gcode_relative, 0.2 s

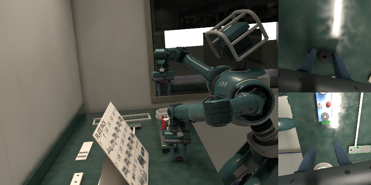R 380 -143 1008, 0 0 -100, 99 16 0, 43. L 351 196 797, 0 0 -100, 98 -20 0, 41. Base. Camera 461 1409 1365, 3 -98 -21, -100 -1 -8

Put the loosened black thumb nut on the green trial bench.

T1 G91 G1 X0.7 Y2.8 Z-2.9 A0.1 B-0.4 C-8.0 S42.5
T2 G91 G1 X-0.5 Y1.0 Z14.9 A0.0 B0.0 C0.0 S43.6
